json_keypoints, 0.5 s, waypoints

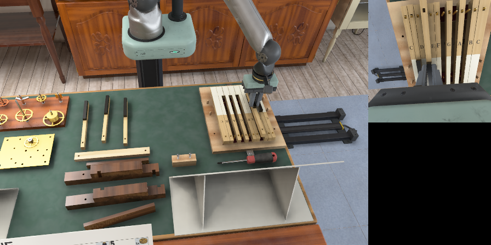R 497 374 81, 2 0 -100, -1 -100 0, 11. Base. Camera 1243 6 891, -64 9 -76, 12 99 2
{"arm": {"points": [495.1, 375.0, 200.6, 497.3, 389.9, 80.6, 497.1, 359.0, 80.7]}, "base": [0.0, 0.0, 0.000]}

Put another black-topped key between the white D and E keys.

{"arm": {"points": [495.0, 374.9, 192.8, 497.2, 384.4, 72.8, 497.1, 364.4, 72.9]}, "base": [0.0, -0.3, 0.000]}
